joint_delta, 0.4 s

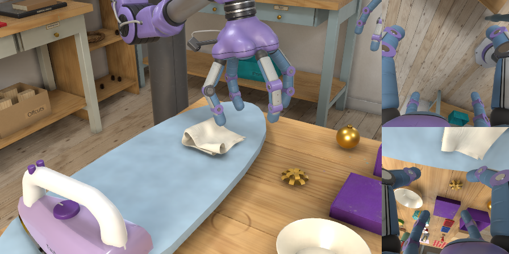R joints 42 8 77 55 -132 -26, 743 -333 176, 26 -2 -97, 30 95 6, 124, tips 0 -77 179, 68 0 179, 0 67 179, -67 0 179. L joints 54 0 61 116 153 -154, 736 258 194, 0 0 -100, 0 -100 0, 195, tips 0 110 179, 110 0 179, 0 -110 179, -110 0 179. Camera 1244 -911 551, -68 55 -48, 65 76 -4

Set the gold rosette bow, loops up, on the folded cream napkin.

R537482424424602206478t500516500i491500500m500493500r507500500
